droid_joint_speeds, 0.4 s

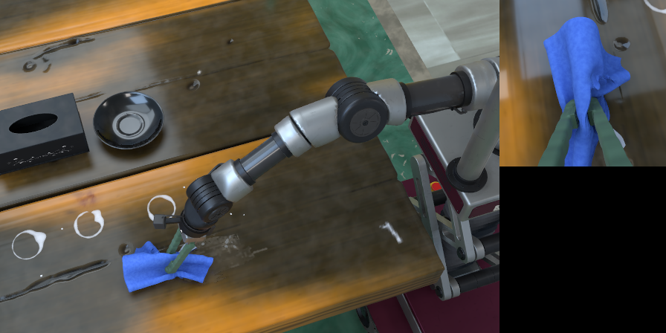R joints -84 81 22 39 -30 42 13, 28 815 782, -1 38 -93, 100 0 -1, 6. Torso joints 200. Camera -688 908 2354, 49 -19 -85, -32 -95 2

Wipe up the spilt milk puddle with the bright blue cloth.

[0.04, 0.01, 0.02, -0.03, 0.01, 0.02, -0.06, 0.93, 0.000]
